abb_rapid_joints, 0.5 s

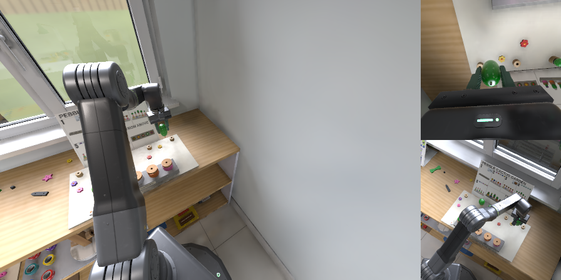R joints 41 52 59 0 69 -19, 490 -463 143, 1 0 -100, 38 93 0, 40. Torso joints 405. Base. Camera -120 -70 702, 43 -59 -69, -81 -59 0
MoveAbsJ [41.2,51.5,59.2,0.1,68.6,-19.2], vmax, fine, tool0;
g_MoveTo 40.1;
Set_torso [405.0];
Set_base [0.0,0.0,0.0];

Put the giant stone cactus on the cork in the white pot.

MoveAbsJ [34.6,38.7,80.4,0.3,60.7,-12.7], vmax, fine, tool0;
g_MoveTo 30.2;
